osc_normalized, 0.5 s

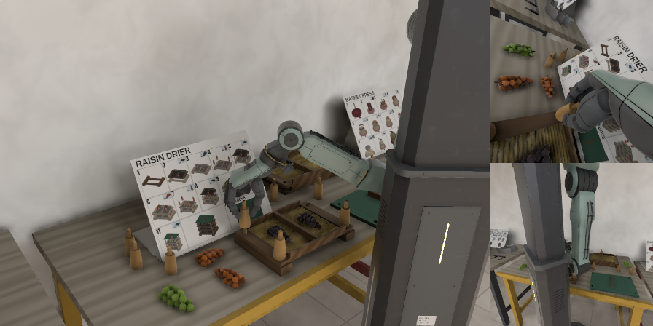R 83 460 116, 0 0 -100, 1 100 0, 20, tips 19 35 148, 31 75 150, 8 74 150, -13 52 67. Base. Camera -1058 465 782, 91 0 -41, 0 -100 1

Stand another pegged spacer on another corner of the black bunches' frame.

[0.001, -0.002, -0.030, 0.000, 0.000, 0.000, 0.92, 0.000, 0.000, 0.000, 0.000, 0.000, 0.000, 0.000, 0.000, 0.000, 0.000, 0.000, 0.000, 0.000, 0.000, 0.000]
